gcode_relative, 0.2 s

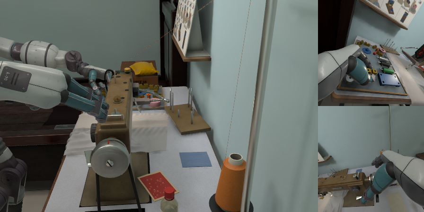R 552 -452 306, 12 70 -71, 98 -18 0, 119, tips 21 -14 152, 30 130 154, 6 130 155. L 445 331 30, 25 -80 -54, -96 -29 -2, 11, tips 21 -36 153, 23 -80 154, 8 -54 93. Base. Camera 750 -984 547, -3 91 -41, 100 3 -2

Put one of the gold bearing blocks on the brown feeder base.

T2 G91 G1 X0.0 Y0.0 Z0.0 A0.0 B0.0 C0.0 S9.6
T2 M100 (thumb) -0.1 -2.1 0.0
